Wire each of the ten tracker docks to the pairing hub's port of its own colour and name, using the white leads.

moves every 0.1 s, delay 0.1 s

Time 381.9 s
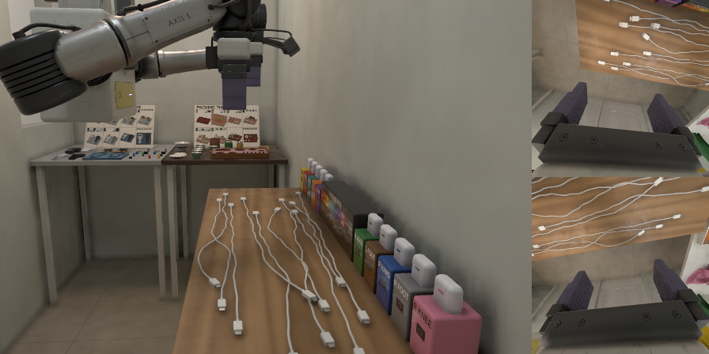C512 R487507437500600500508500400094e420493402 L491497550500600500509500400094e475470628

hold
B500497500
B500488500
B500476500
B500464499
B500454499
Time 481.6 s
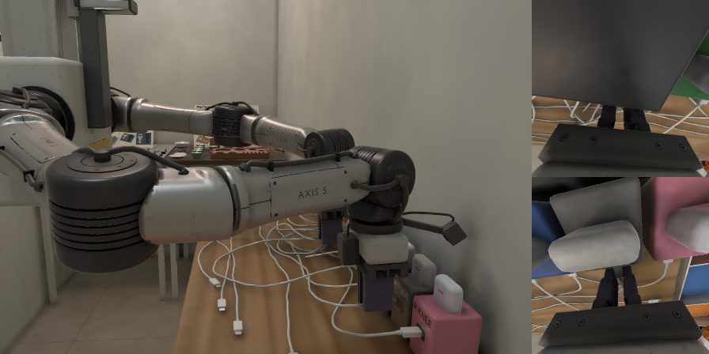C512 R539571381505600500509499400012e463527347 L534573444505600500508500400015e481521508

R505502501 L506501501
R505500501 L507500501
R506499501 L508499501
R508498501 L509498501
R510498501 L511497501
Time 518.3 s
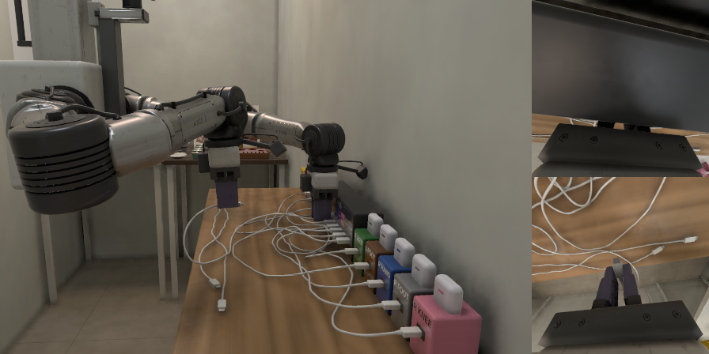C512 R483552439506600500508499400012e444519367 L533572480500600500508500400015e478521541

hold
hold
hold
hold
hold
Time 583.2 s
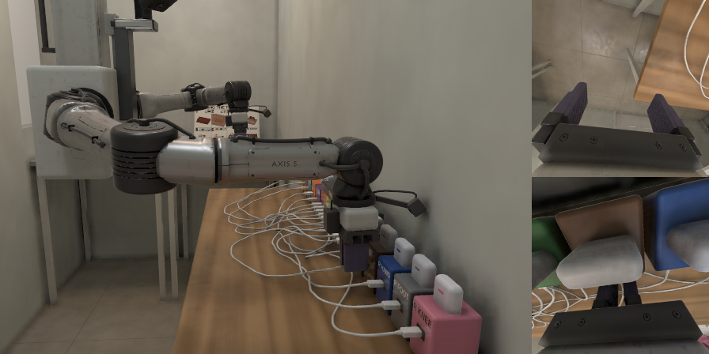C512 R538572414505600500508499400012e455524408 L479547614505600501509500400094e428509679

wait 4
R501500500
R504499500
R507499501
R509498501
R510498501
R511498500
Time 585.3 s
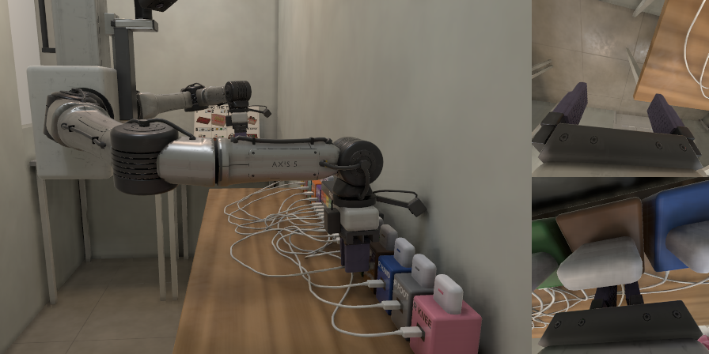C512 R538572414505600500508499400024e454524408 L479547614505600501509500400094e428509679

hold
hold
hold
R500499500
R501497500
R500492499
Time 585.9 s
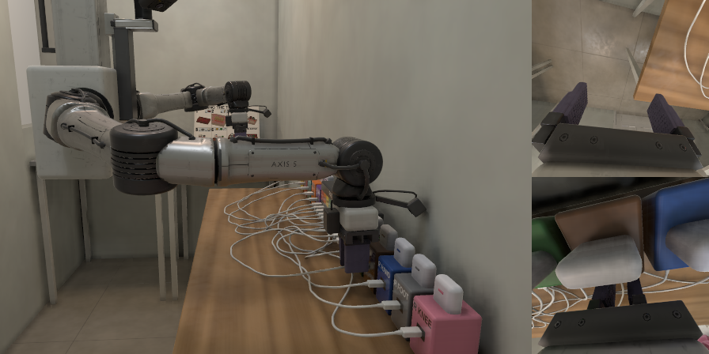C512 R538572414505600500508499400020e455524408 L479547614505600501509500400094e428509679

R498485499
R494478499
R489472500500500500540
R481467499501500500540
R473465498501500500540
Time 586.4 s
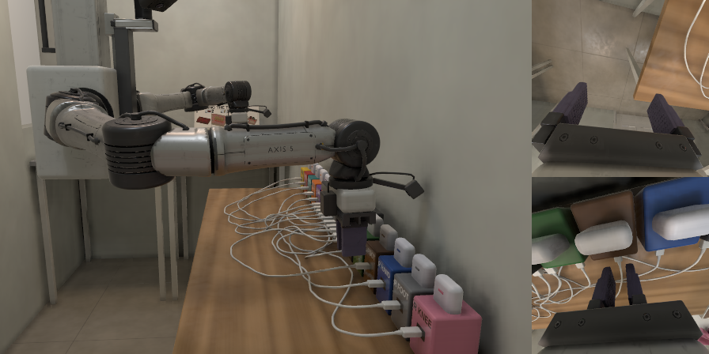C512 R535561414506600500508499400020e450520404 L479547614505600501509500400094e428509679

R465468497500500501540e471487480
R460471496500500501540e466487479
R458473496500500500540
R460475497500500500540
R465478498501500501535
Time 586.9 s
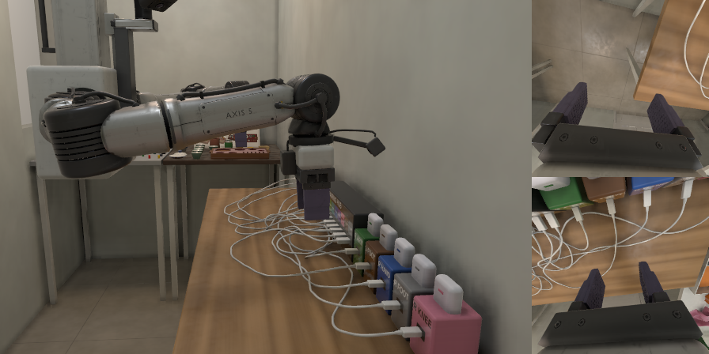C512 R516545412506600500508499400064e433514394 L479547614505600500509500400094e428509679

R470481498
R477485498
R484490499
R491495500
hold
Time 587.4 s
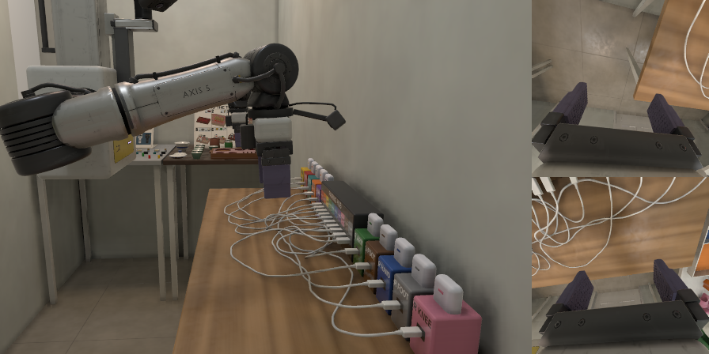C512 R503537411505600501508500400094e424513390 L479547614505600501509500400094e428509679

hold
hold
hold
hold
hold
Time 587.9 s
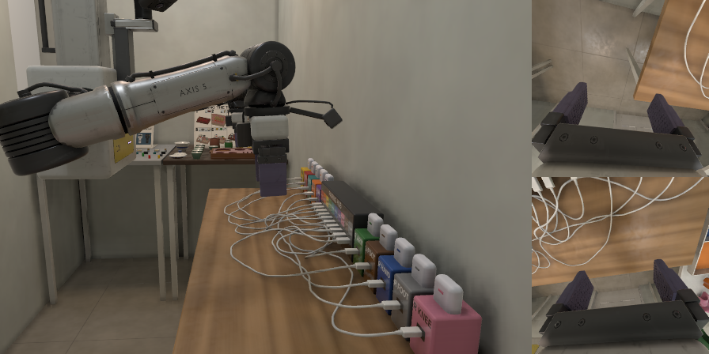C512 R503536411505600501508500400094e424513390 L479547614505600501509500400094e428509679

hold
hold
hold
hold
hold
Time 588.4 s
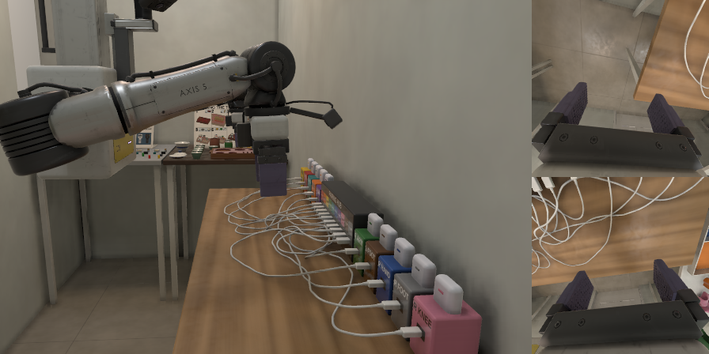C512 R503536411505600501508500400094e424513390 L479547614505600501509500400094e428509679

done
